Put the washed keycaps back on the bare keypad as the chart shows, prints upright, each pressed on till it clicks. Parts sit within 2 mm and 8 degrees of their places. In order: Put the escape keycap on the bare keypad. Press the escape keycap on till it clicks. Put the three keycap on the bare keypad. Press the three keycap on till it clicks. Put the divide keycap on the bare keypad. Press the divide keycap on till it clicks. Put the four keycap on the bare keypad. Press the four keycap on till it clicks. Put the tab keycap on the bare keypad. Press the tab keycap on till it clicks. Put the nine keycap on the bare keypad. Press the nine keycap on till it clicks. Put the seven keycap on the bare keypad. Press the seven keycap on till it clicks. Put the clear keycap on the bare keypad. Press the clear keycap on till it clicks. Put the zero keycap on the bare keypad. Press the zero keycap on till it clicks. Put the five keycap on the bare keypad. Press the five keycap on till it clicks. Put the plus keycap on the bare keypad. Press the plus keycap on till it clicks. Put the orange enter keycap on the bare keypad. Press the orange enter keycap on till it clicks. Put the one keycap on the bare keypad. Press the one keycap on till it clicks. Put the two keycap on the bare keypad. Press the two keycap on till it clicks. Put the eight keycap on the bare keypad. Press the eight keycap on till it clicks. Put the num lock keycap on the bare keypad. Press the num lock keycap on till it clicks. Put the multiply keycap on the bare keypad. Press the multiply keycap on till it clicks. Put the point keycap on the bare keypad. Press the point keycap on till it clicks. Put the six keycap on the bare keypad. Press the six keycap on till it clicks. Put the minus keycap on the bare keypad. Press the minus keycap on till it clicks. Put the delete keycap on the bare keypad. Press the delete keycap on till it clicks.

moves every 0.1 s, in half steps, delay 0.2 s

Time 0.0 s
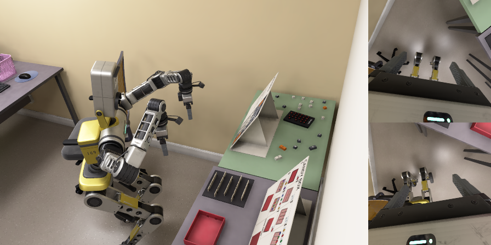C538 R455738519500600500509500400110e423717464 L481750595500600500509500400110e444727648

hold
L488500490
L469498475e494482498
L447498453e486462496
L427496435e478446488
L412500424e472436479
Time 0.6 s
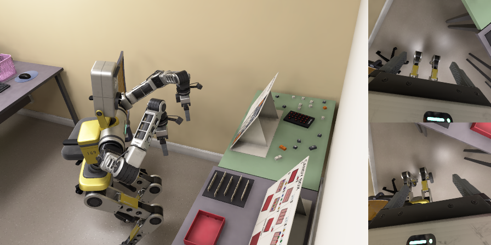C538 R455738519500600500509500400110e423717464 L478750593500600500509500400110e443726648

L404502418e475444466
L400506416e487462456
L400510414e495476446
L402512414e495480440
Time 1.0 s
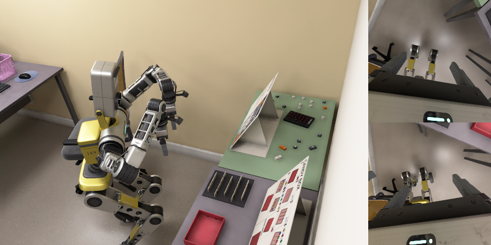C538 R455738519500600500509500400110e423717464 L458750575500600501510501400110e438714643

L402516416e491482432
L404520420e489484430
L412522424e487488430
L429518437e487490440
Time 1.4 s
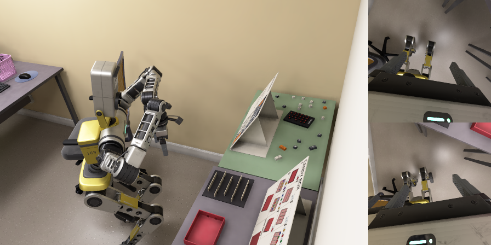C538 R455739519500600500509500400110e423717464 L437753557500600501510501400110e437708630

L449514455
L472508477
hold
hold
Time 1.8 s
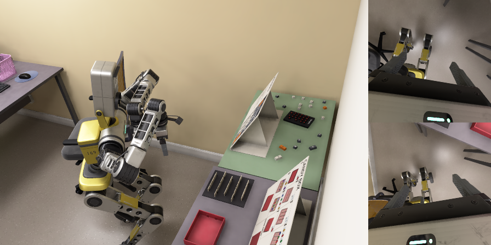C538 R455738519500600500509500400110e423717464 L424757545500600501510501400110e434706617

L500500500
hold
hold
R500494500 L500494500
R500486500e500486500 L502484500e500486502
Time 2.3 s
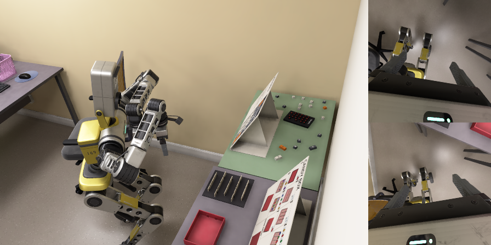C538 R455738519500600500509500400110e423717464 L423757545500600500510500400110e434706616

R500476500e500474500 L500474500e500472502
R500466500e500464498 L500466500e500464502
R500460500e500460500 L500460500e500460500
R500450500e500454502 L500452500e498456500
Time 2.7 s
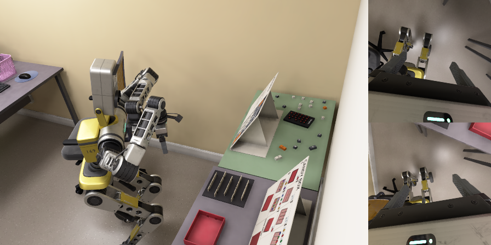C538 R455735519500600500509500400110e423714464 L423753545500600500510500400110e434703616

R500448500e500454504 L500450500e498456500
R500454500e500458502 L500454500e500458500
R500456500e502458500 L500456500e500458500
R500458500e500456500 L500456500e500456500
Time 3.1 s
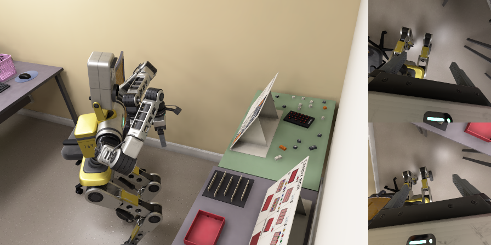C538 R455725519500600500509500400110e423705464 L423744545500600500510500400110e433694616

R500458500e500456500 L500456500e500456500
R500456500e500456500 L500456500e500456500
R500456500e500456500 L500456500e500456500
R500458502e500458500 L500458500e500456500
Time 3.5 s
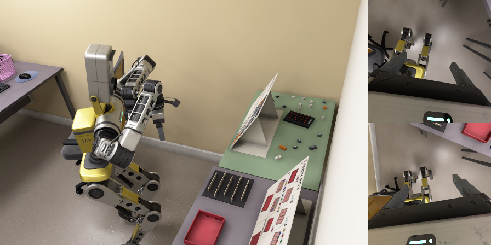C538 R455715519500600500509500400110e423696464 L423733545500600500510500400110e433685616

R500458500e500458500 L500458500e500458500
R500460500e500458500 L500460500e500458500
R500458500e500458500 L500458498e500458500
R500460500e500458500 L500460500e500458500
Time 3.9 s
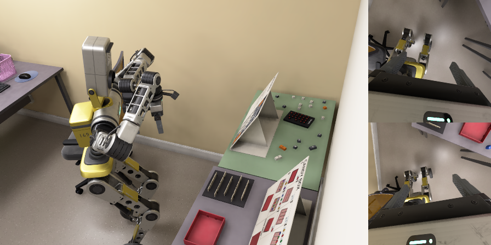C538 R455707519500600500509500400110e423686464 L423725545500600500510500400110e433676616

R500458500e500458500 L500458500e500458500
R500458500e500458500 L500458500e500458502
R500458500e500458500 L500458500e500458500
R500460500e500458500 L500460500e500458500
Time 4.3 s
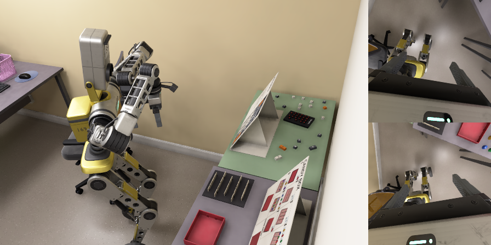C538 R455697519500600500509500400110e423677464 L423715545500600500510500400110e433667616

R500458500e500458500 L500460500e500458500
R500458500e500458500 L500460500e500458500
R500456500e500458500 L500456500e500458500
R500458500e500458500 L500456500e500458500
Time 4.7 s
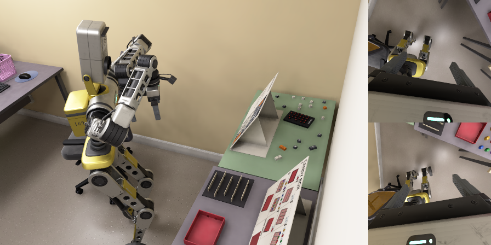C538 R455688519500600500509500400110e423668464 L423707545500600500510500400110e433658616

R500462500e500460500 L500460500e502460500
R500468500e500462496 L500468500e502462500
R500476500e500470496 L500478500e504468500
R500486500e500482498 L500488500e502480500
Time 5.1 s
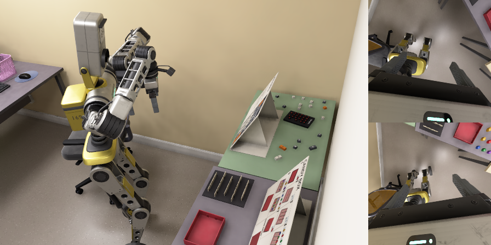C538 R455679519500600500509500400110e423660464 L423698545500600500510500400110e433649616

hold
L500498500
hold
hold
hold
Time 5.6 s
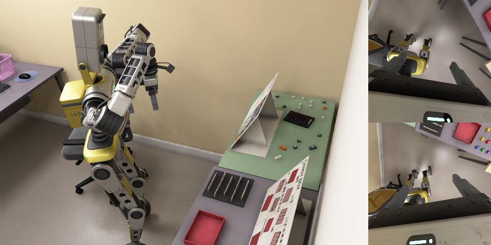C538 R455677519500600500509500400110e423655464 L423696545500600500510500400110e434644616

B501500501
B507500506
B516500514
B526501523
R506502502 B536501530
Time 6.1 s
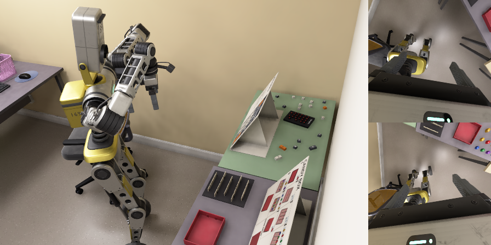C538 R456677520500600500510500400110e425655464 L424695545500600500510500401110e434644617

L504500502 B544501537
B551502544
B557503550
B563503554
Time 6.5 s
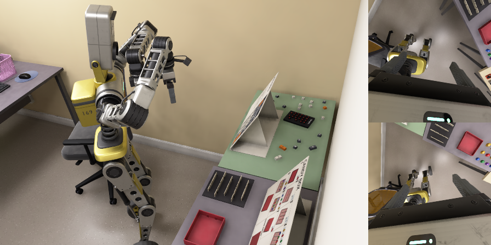C538 R474677529500600500518500402110e448655471 L440695552500600500518500402110e444644624

B567503557
R502500502 B569504559
R501500502 B570504561
B570504561
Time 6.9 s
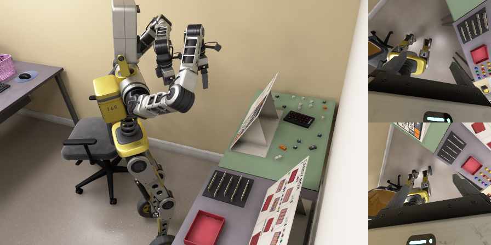C538 R501677548500600500531500405110e489655489 L465695565500600500532500405110e461644640

B568504559
B565504556
B561503553
B555502548
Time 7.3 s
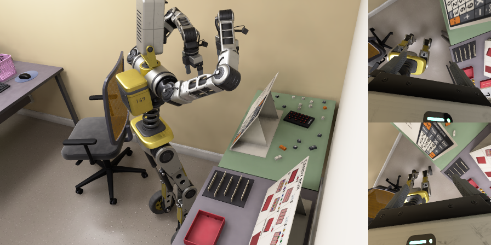C538 R533677577500600500548500412110e531655518 L494695588500600500548500412110e477644660

B549502542
B541501536
R497498498 B533501529
B523500520
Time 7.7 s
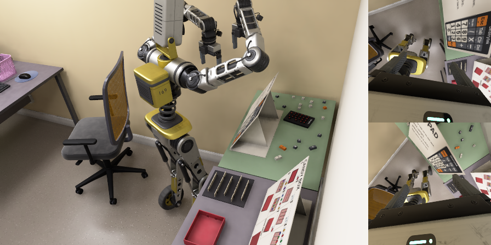C538 R558677610500600500562500421110e561655546 L517696614500600500562500422110e487644679

B514500512
B507500504
R498500496 B511500500
R500500497 B525500499
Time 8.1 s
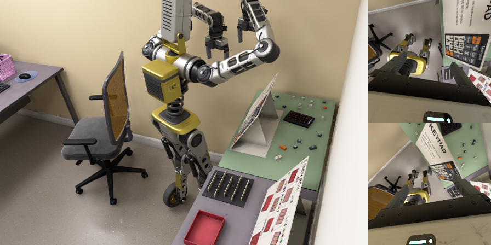C538 R566677623500600500567500425110e573655560 L525696625500600500567500426110e490644688

B541500500
B552500500
B558500500
B557500500
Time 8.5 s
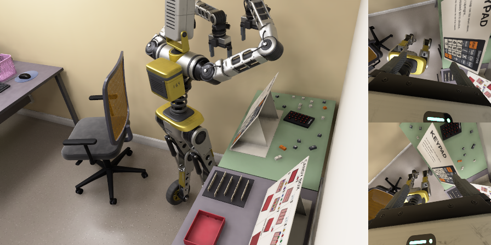C538 R572676629500600501567500425110e580655566 L531695630500600500567500426110e497644694

B551500500
B540500500
B526500500
hold
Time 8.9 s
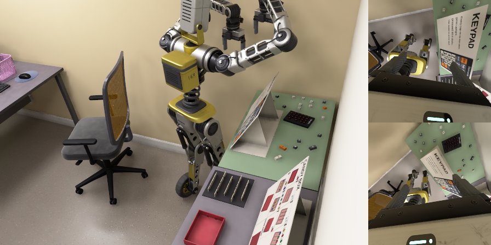C538 R588677643500600500567500425110e598655582 L548695645500600500567500426110e515644710

hold
hold
hold
hold
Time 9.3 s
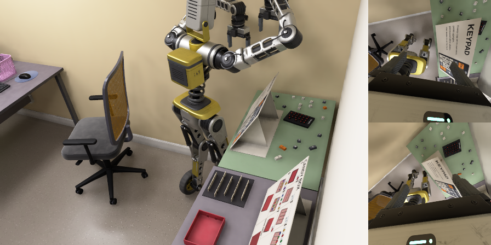C538 R596677650500600500567500425110e603655586 L555696652500600500567500426110e520644715

hold
hold
hold
hold
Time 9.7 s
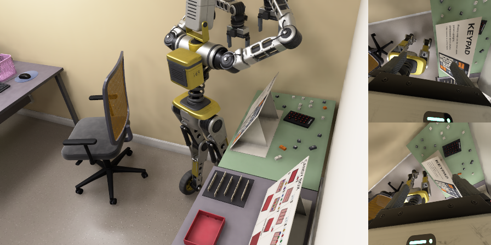C538 R595677649500600500567500425110e603655586 L554695651500600500567500426110e520644714

R516518499501502498460e498504489 L510496510
R532538496501504498460e498512479 L522494521
R552562493502508497460e504528473 L538496532
R565578492502510497460 L547500538
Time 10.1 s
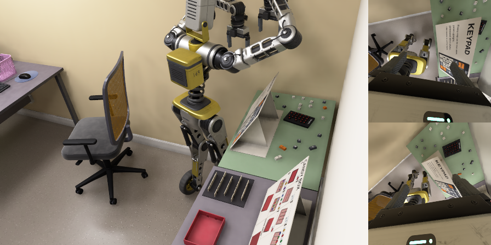C538 R595677649500600500567500425110e603656585 L554695651500600500567500426110e520644715

R575590492502510497462 L538504532
R577594491503512495500 L525506523
R579596490505512493500 L512504511
R579596490503512495500
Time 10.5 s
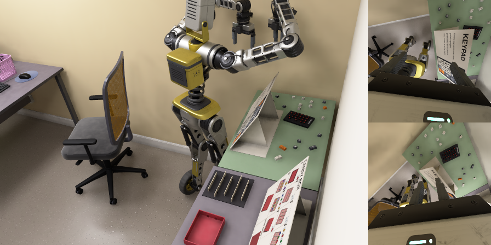C538 R607691648502600502562500421030e604664579 L562695658500600500567500426110e521647717

R579596490503512495500e502534484 L500500500
R579596492503512495500e503532490
R577596491503510492500
R577598491503512492500
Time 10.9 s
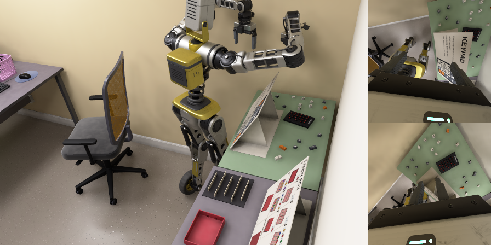C538 R625714646505600504554500416030e605674575 L564695660500600500567500426110e521648718

R577598491505512493500
R577600491503512495500
R575600492502510494500
R575598492502510494500
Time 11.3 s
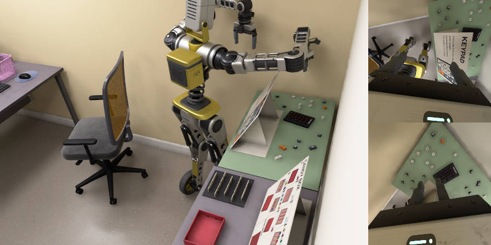C538 R642735644510599505546500411030e607680575 L564695660500600500567500426110e521648718

R573598491503512495500e518520537
R573600491505512493500
R572600492503512492500
R569600493502510494500
